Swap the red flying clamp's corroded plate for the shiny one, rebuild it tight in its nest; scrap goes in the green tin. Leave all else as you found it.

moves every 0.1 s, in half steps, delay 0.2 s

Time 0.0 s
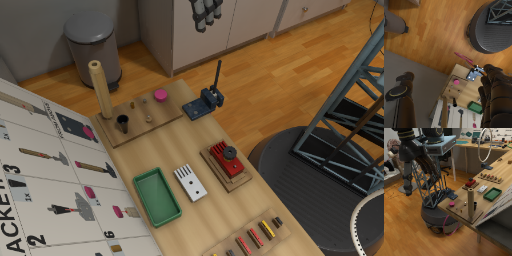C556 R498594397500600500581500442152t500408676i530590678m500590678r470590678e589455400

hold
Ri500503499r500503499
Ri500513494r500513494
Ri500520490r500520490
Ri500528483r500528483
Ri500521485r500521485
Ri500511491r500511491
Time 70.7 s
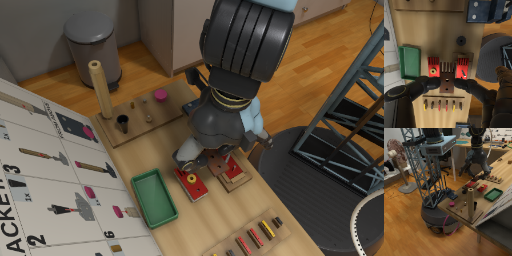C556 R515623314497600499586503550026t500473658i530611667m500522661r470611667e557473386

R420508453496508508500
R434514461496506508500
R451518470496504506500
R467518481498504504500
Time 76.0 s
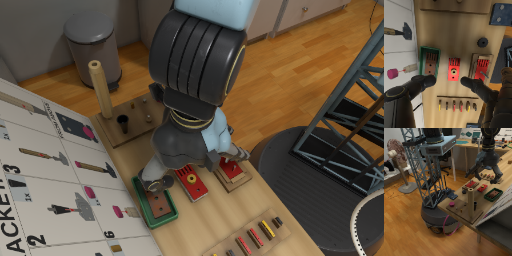C556 R506623308500600500584500554084t500448675i530611668m500555677r470607671e550479384

R500500500t500487497m500513498r500500499
Rt500494498r500503497
Rr500503497
Rt500502499i500496500m500497499r500499497
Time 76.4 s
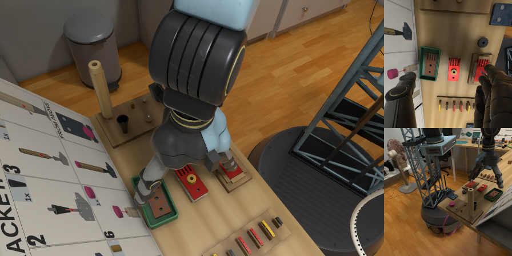C556 R506623308500600500584500554152t500410677i530591678m500587679r470587682e550480384

R502500502t500507500i500493500m500493500r500495498
R504500502t500509500i500491500m500490500r500492499
R506502504502500500500t500510499i500490499m500490499r500491499
R508502504502500498500t500509499i500490499m500490499r500490499
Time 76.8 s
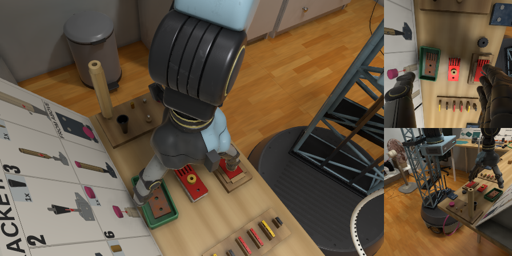C556 R506623308500600500584500554151t500411677i530586679m500585678r470586679e550479384

R510504504t500508499i500490499m500490499r500490499
R510506506502500498500t500507500i500490500m500490500r500490500
R510508504502500498500t500507500i500489500m500489500r500490500
R508510502502500498500t500507499i500489500m500489500r500489500
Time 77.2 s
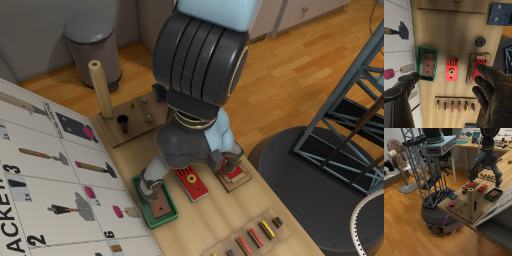C556 R508624309501600501584499554124t500423676i530572678m500571678r470571678e550479384

R506512504502500498500t500508499i500489500m500489500r500489500
R504510504t500508499i500489500m500489500r500489500
R504508502500500498500t500509500i500489500m500488500r500489500
R502508500t500510500i500488500m500488500r500488500
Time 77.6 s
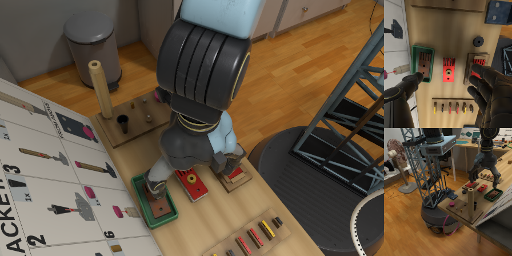C556 R510626310502600502584497554102t500432676i530558678m500557678r470558678e549480384

R502506500t500510500i500488500m500488500r500488500
R502504500t500511500i500488500m500489500r500488500
Rt500510500i500488500m500489500r500488500
R500502500t500510500i500488500m500489500r500488500
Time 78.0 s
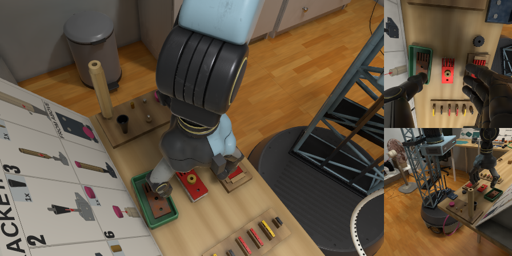C556 R510628310503600502584496554078t500442676i530544678m500543678r470544678e549481384

R500502500502500498500t500511500i500496500m500496500r500495500
Rt500512500i500496500m500496500r500496500
R500500500500500500500t500512500r500498500
Rt500507500i500501500m500501500r500499500
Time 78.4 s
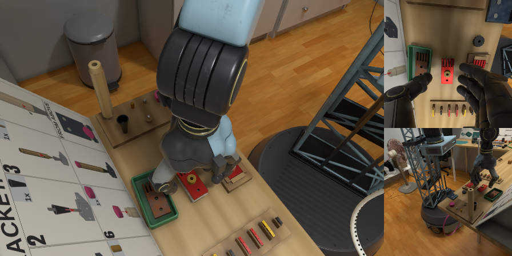C556 R510628310504600503584495554056t500454676i530534678m500533678r470533678e548482383

Rt500502500i500498500m500498500r500497500
Rt500501500i500499500m500499500r500499500
Rt500504500
Rt500502500
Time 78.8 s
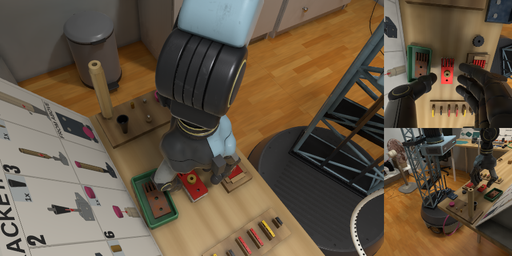C556 R510628310504600503584495554047t500462676i530532678m500532678r470531678e548482383

Rt500505499i500498500m500498500r500498500
Rt500502500i500499500m500500501r500501500
R500506500m500500501r500499500
R500518500t500504500i500498500m500498500r500499500
R500528500t500501500i500501500m500500499r500501500
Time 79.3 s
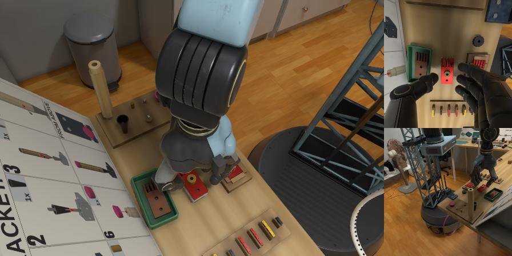C556 R510629310504600503584496554042t500466676i530530678m500531678r470530678e548482383

R500536502
R500536502500498500500m500501500
R500528500
R500514500
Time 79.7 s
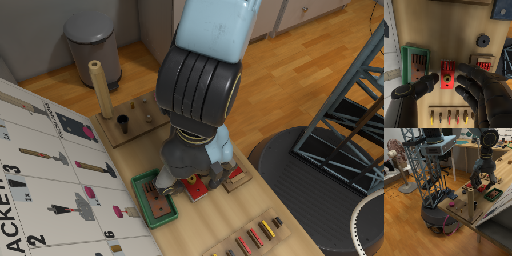C556 R510636310504600503584495555040t500467676i530531678m500530678r470531678e544486382

hold
R500502500
hold
hold
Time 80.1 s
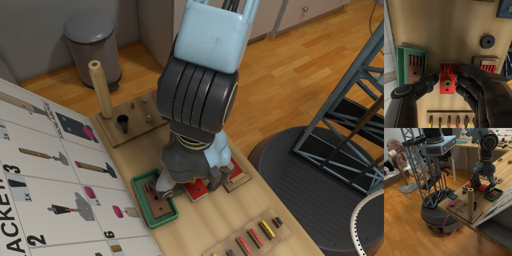C556 R510638310504600503583495555040t500467676i530531678m500531678r470531678e544487381

Rt500503500i500497500m500497500r500497500
Rt500504500i500494500m500495500r500495500
Rt500504500i500491500
Rt500504500i500496500m500495500r500495500
Rt500499500i500496500m500495500r500495500
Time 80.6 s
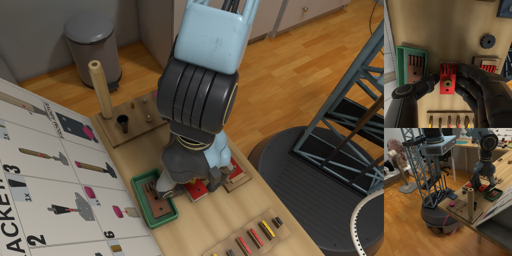C556 R510638310504600503583495555034t500470676i530526678m500527678r470527678e543487381

Rt500500501i500499500m500501500r500500499
Rt500504499i500498500m500499500r500499500
Rt500510497i500497499m500498499r500498499
Rt500512497i500495499m500495499r500496499
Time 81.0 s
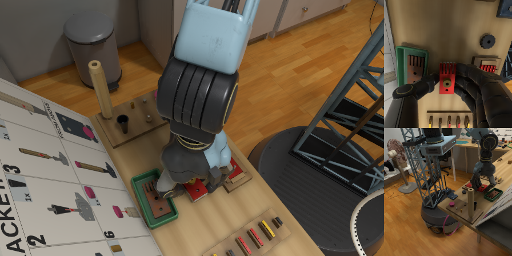C556 R510638310504600503583495555033t500469676i530524678m500525678r470525678e543487381

Rt500510497i500495498m500495498r500495498
Rt500510497i500494498m500494498r500494498
hold
R502496500r500494499
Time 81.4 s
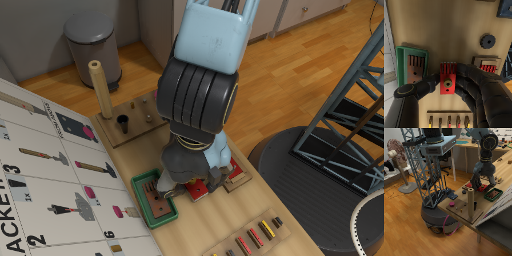C556 R510638310504600503583495555029t500472675i530524678m500525678r470525678e543487381

R502492500
R500482500e506494510
R498470500
R498462500
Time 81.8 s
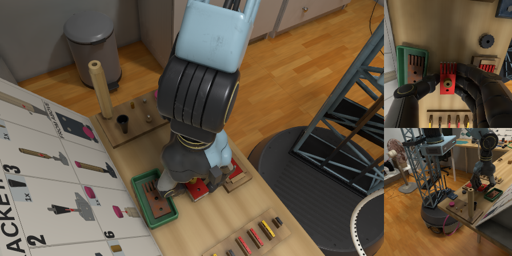C556 R510637310504600503583495555029t500472675i530524678m500525678r470525678e544486381

R500458498
R502458498
R502460502
R500466502
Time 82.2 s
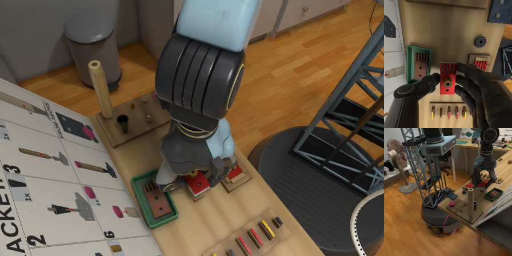C556 R510628310504600503583496555029t500472675i530524678m500525678r470525678e548481383

R500476500
R500486500
hold
hold
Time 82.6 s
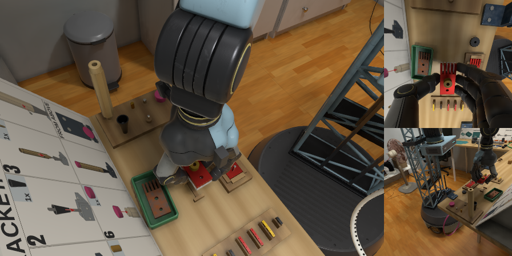C556 R510622310504600503583495555029t500472675i530524678m500525678r470525678e551478385

hold
hold
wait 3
R510498506
R521498513
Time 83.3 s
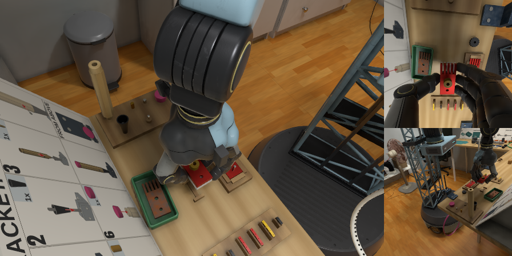C556 R510622310504600503583495555029t500472675i530524678m500525678r470525678e551478385

R535498523500502500500
R545500530502502498500e523484519
R551500532
R551500532502502496500
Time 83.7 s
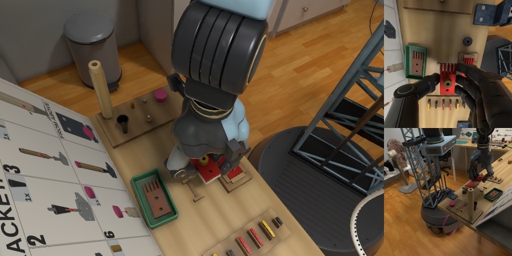C556 R517622315504600503584495554029t500472675i530524678m500525678r470525678e555475387

R547502530
R539504524
R525508515
R512512508500500498500
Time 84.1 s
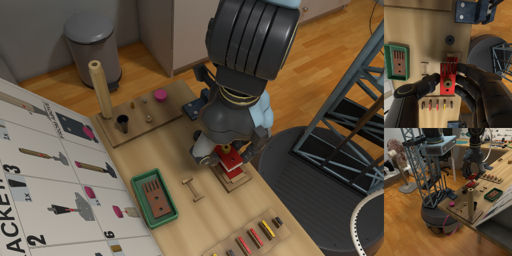C556 R526623320505600504584493553029t500472675i530524678m500525678r470525678e560472389

hold
R500502500
hold
hold
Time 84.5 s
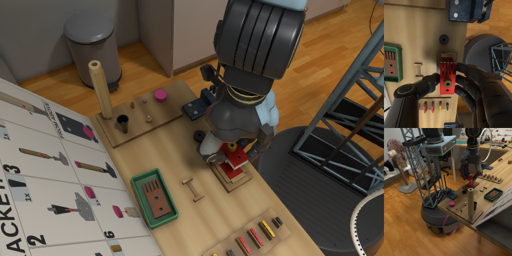C556 R529624322506600504584493553029t500472675i530524678m500525678r470525678e560471390

hold
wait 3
R502500502
R502502502
R500504502
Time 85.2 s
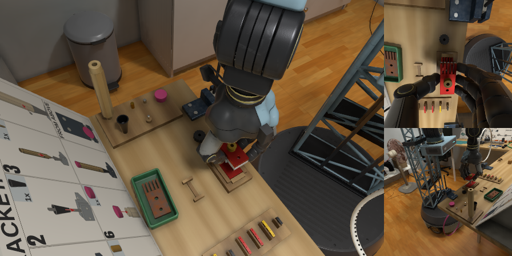C556 R529625322506600504584493553029t500472675i530524678m500525678r470525678e560471390

R500506500
R500506500
R500506500
R500506500
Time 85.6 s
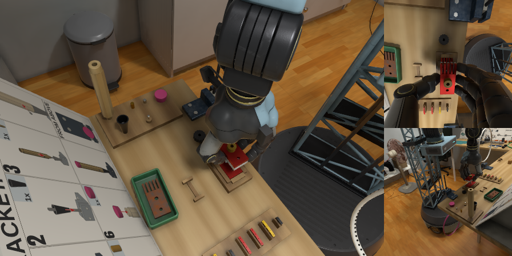C556 R529626322506600504584493553029t500472675i530524678m500525678r470525678e559472390

hold
Rm500496499
hold
hold
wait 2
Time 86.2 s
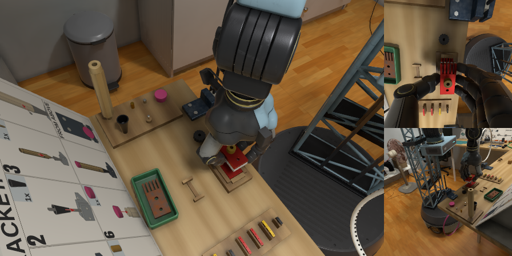C556 R529627322506600504584493553029t500472675i530524678m500525678r470525678e559473389

Rr500493497
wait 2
R500506500
R500514500
R500518500
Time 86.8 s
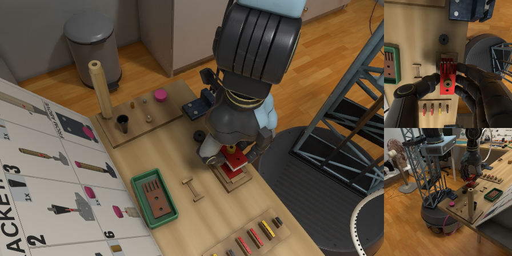C556 R529627322506600504584493553029t500472675i530524678m500525678r470524677e559473389

R500516500
R500516500
R500518500
R500516500
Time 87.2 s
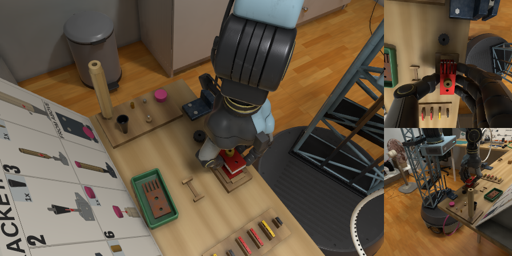C556 R529631322506600504584493553029t500472675i530524678m500525678r470524677e556475388

R500512500
R500506500
hold
hold
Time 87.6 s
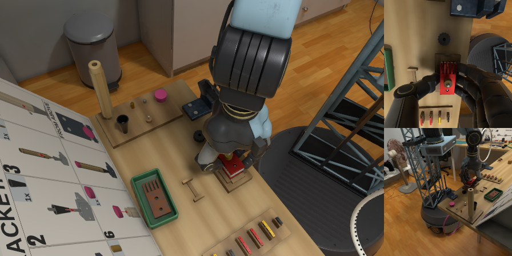C556 R529634322506600504584493553029t500472675i530524678m500525678r470524677e554476388

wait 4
Rt500505499i500497500m500498500r500497500
Rt500501500i500499500m500499500r500499500
Rt500499500i500501500m500501500r500501500
hold
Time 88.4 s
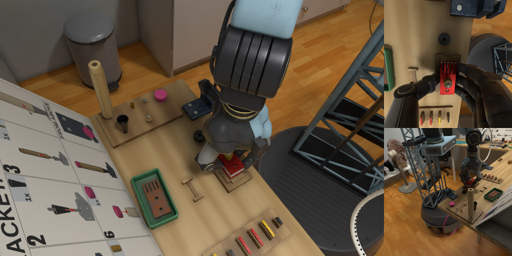C556 R529634322506600504584493553030t500472675i530525678m500525678r470525678e554476387

R500502500t500498500i500501499m500501499r500501499
Rt500498500
Rt500494501i500505500m500505500r500505500
Rt500491500i500507500m500507500r500507500
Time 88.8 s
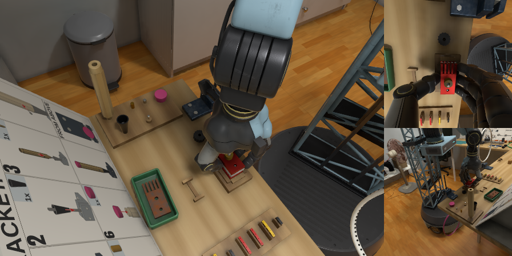C556 R529634322506600504584493553032t500471675i530527678m500527678r470527677e554476387

Rt500490500r500505500
Rt500492500i500503500m500503500r500503500
Rt500499500
Rt500502500
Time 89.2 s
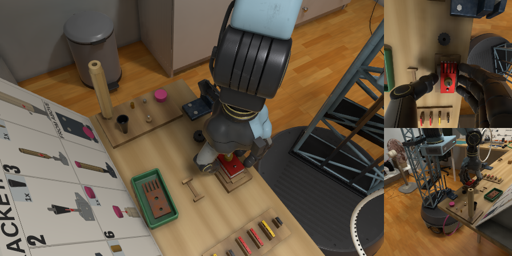C556 R529634322506600504584493553045t500464675i530532678m500533678r470532677e554477387

Rr500501501
hold
R500496500
R502490500
R502478500
R500464500
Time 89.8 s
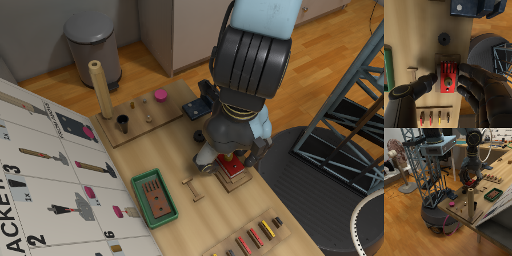C556 R529634322506600504584493553046t500463675i530533678m500533678r470534678e555476388

R500456500498500504500e531472513
R502456500496500508500e541464512
R502464500494500508500
R502474500496500506500
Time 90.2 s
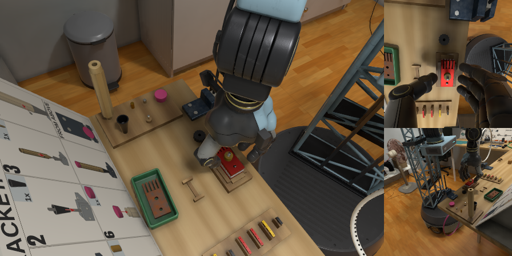C556 R529627322505600503584494553046t500464675i530533678m500533678r470534678e559472389

R500486502
R500494500498500502500
hold
R500500500
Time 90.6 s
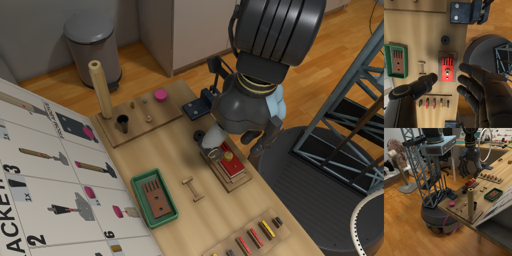C556 R529621322500600501585500553046t500464675i530533678m500533678r470534678e566466390

hold
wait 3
Rt500498501i500505501m500503501r500504501
Rt500485505i500521503m500517504r500520503
Rt500464506i500552501m500537505r500552501
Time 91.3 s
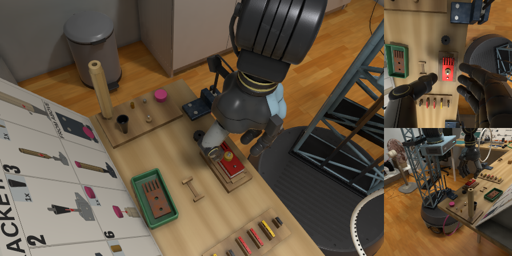C556 R529621322500600500585500553046t500464675i530533678m500533678r470534678e566466390

Rt500450500i500579482m500547500r500579482
Rt500456495i500566477m500540496r500566477
Rt500474494m500523495
Rt500488496i500516488r500514489
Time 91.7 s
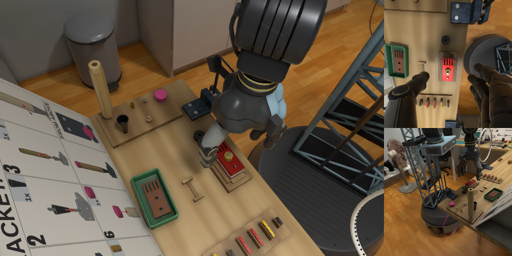C556 R529621322500600500585500553126t500426681i530598674m500575682r470599674e566466390

Rr500506495
hold
R498500502t500502500m500497500
R494500506t500507500m500494500
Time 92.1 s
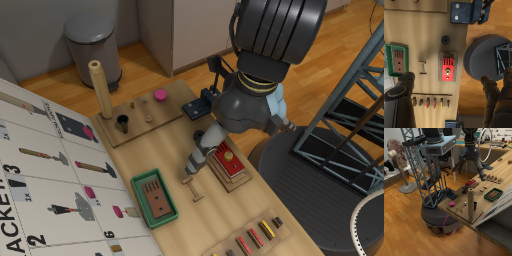C556 R529621322500600500585500553152t500408676i530623658m500590678r470621660e566466390

R489500514t500510500m500491500
R483498521t500510499m500490499
R477498529t500510499m500490499
R469500535t500508500m500490500
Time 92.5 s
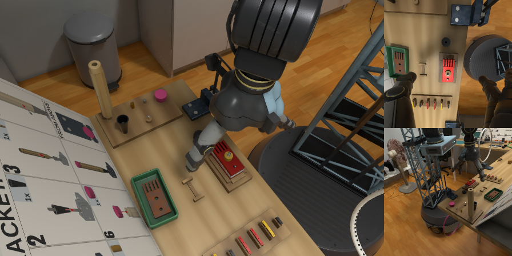C556 R527621324500600500585500553142t500416676i530624657m500582679r470623658e566467392

R466502539t500507500m500490500
R464502542t500506500m500489500
R466508541t500506500m500489500
R471520535t500507500m500489500
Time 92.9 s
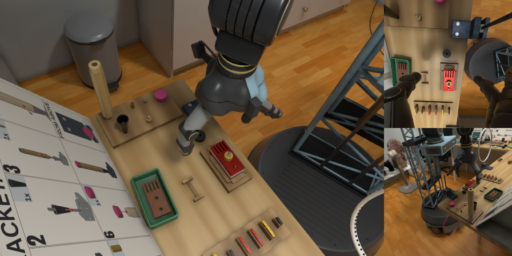C556 R520621332500600500584500554120t500426676i530624657m500569678r470623658e567469399

R479530525t500508500m500489500e481526517
R488534512t500509500m500488500
R496534506t500509500m500488500
R500528500t500509500m500488500
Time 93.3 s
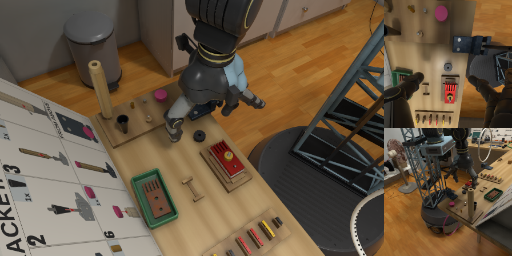C556 R515625338500600500584500554101t500432676i530624657m500557678r470623658e564473402

R500520498t500509500m500488500
R500512500t500509500m500489500
R500506500t500509500m500489500
Rt500509500m500489500
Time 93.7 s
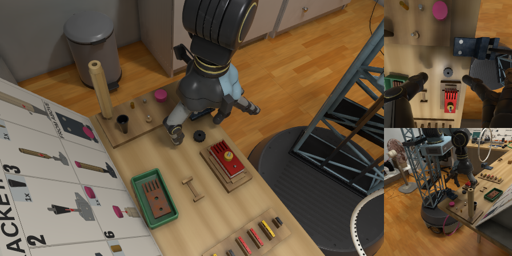C556 R515631339500600500585500553077t500442676i530624657m500542678r470623658e560476402

Rt500510500m500495500
R500500500t500511500m500496500
Rt500512500
Rt500512500
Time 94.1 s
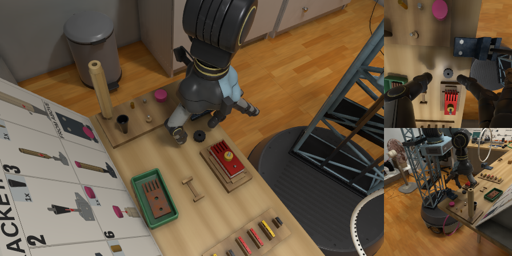C556 R515632339500600500585500553054t500453676i530624657m500530678r470623658e560477401

Rt500502499m500497499
Rt500504498i500497502m500492498r500499500
Rt500503499i500501500m500500501r500501499
Rt500505500m500502501r500502498
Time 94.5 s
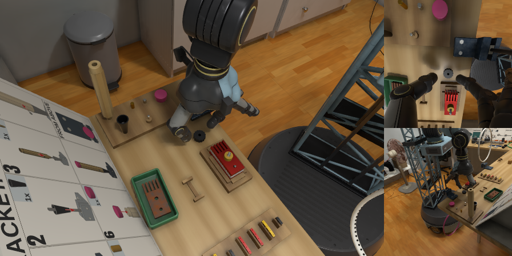C556 R515632339500600500585500553042t500464676i530624657m500528678r470623658e560477401

Rm500504501
R502504500t500504501
R502512500t500501500i500499501m500496499r500503497
R502518500m500500499
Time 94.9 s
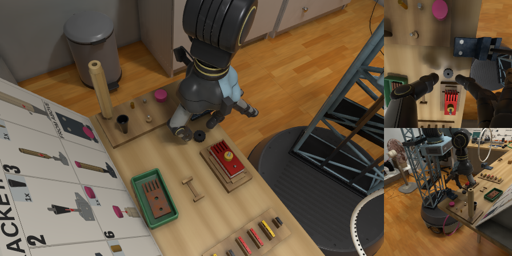C556 R515632339500600500585500553037t500467675i530625656m500528678r470621660e560477401

R502524500t500501500m500501500r500504496
R502522498
R502518500
R500510500
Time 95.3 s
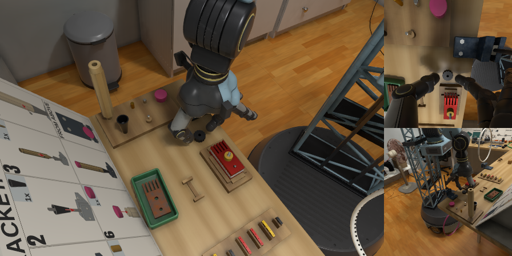C556 R515637339500600500584500553036t500469676i530624657m500528678r470621660e557479400

Ri500501500
R500500500
hold
hold
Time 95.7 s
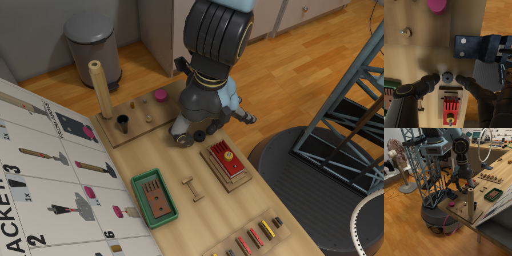C556 R515638339500600500585500553035t500469676i530625657m500528678r470621660e556480400

Rt500503500m500497500r500504497
Rt500507500m500493500
Rt500510500m500490500
Rt500502499m500497499r500501499
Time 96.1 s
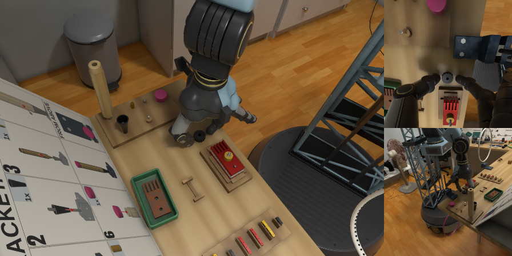C556 R515638339500600500585500553031t500472676i530624658m500526678r470623658e556480400

Rt500506498i500498502m500492497r500496503
Rt500508497i500494505m500487495r500493506
R500496500t500509497i500490508m500486495r500492506
R500490500i500491507m500488496r500492506
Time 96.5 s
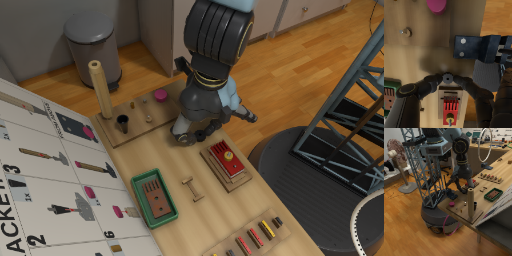C556 R515638339500600500585500553021t500476675i530623659m500521677r470622659e556480400

R500476500i500492506m500488496r500492506
R500458500i500492505r500492505
R502448500i500492505r500492505
R502448500i500493505r500492505e531478515
